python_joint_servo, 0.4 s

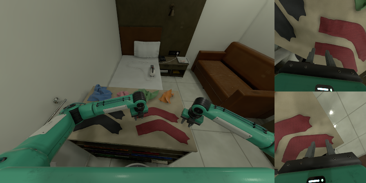R joints 25 63 -42 125 62 -92 80, 425 -336 913, 0 0 -100, -52 -85 0, 36. L joints 56 17 -77 106 59 -99 100, 468 -12 915, 1 0 -100, 31 -95 0, 36. Torso joints 724. Base. Head 0 45. Camera 136 -2 1518, 71 0 -71, 0 -100 0
right.servo_j([0.433, 1.105, -0.729, 2.173, 1.078, -1.612, 1.402])
right.gripper.move(0.036)
left.servo_j([0.985, 0.302, -1.346, 1.845, 1.026, -1.735, 1.743])
left.gripper.move(0.036)
torso.move(0.724)
base.move(0.000, 0.000, 0.000)
head.move(0.002, 0.785)

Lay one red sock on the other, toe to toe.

right.servo_j([0.330, 1.221, -0.709, 2.258, 1.083, -1.518, 1.449])
left.servo_j([0.969, 0.316, -1.373, 1.913, 1.021, -1.741, 1.773])
